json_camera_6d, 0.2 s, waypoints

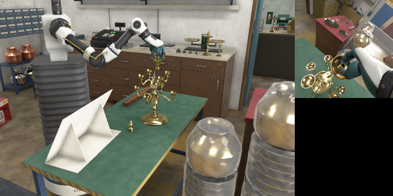R 61 -241 1478, 8 87 49, 97 5 -25, 15, tips 16 31 124, 23 62 125, 6 60 126, -10 43 56, -22 42 50. Base. Camera 740, -1 -93 -37
{"arm": {"position": [0.061, -0.241, 1.478], "rotation": [0.240, -0.495, 0.835, 0.968, 0.054, -0.246], "gripper": 0.015, "thumb": [0.016, 0.031, 0.124], "index": [0.023, 0.062, 0.125], "middle": [0.006, 0.060, 0.126], "ring": [-0.010, 0.043, 0.056], "little": [-0.022, 0.042, 0.050]}, "base": [0.000, 0.000, 0.000]}

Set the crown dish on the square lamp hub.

{"arm": {"position": [0.057, -0.245, 1.481], "rotation": [0.240, -0.492, 0.837, 0.968, 0.053, -0.246], "gripper": 0.000, "thumb": [0.018, 0.057, 0.114], "index": [0.021, 0.049, 0.120], "middle": [0.006, 0.045, 0.118], "ring": [-0.010, 0.043, 0.056], "little": [-0.021, 0.041, 0.051]}, "base": [0.000, 0.000, 0.000]}
